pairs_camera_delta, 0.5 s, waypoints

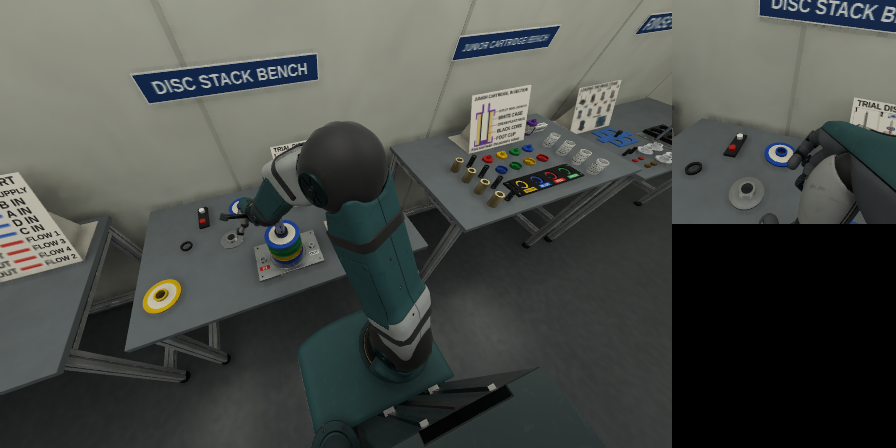R -321 -5 738, -55 58 60, -21 -80 57, 36, tips 15 12 111, 15 81 112, 6 44 74. Base. Camera 850, 0 -62 -79

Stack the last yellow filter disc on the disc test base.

position x=-163 y=+117 z=+46 rotation rx=+0.7 ry=-10.2 rz=-8.4 grip=+1 thumb thumb_x=+0 thumb_y=+0 thumb_z=+0 index index_x=+0 index_y=+0 index_z=+0 middle middle_x=+0 middle_y=+0 middle_z=+0 | base forward=+0 left=+0 turn_left=+0.0
